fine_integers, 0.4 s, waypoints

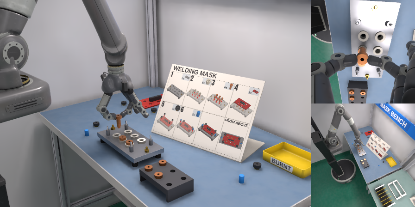R 417 -72 131, -2 0 -100, 99 -12 -2, 19, tips 0 -24 157, 30 100 175, 0 19 159, -30 102 174. Base. Camera -346 -1154 685, 62 70 -36, 74 -67 -3
41652,-7211,13116,-23401,-20812,221,1885,0,-2352,15669,3034,9954,17469,0,1864,15898,-3034,10180,17408,0,0,0

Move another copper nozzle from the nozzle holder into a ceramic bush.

41822,-4887,10257,-24348,-19712,158,431,0,-765,14829,3034,9869,17510,0,-660,14364,-3034,10838,16925,3,1,1
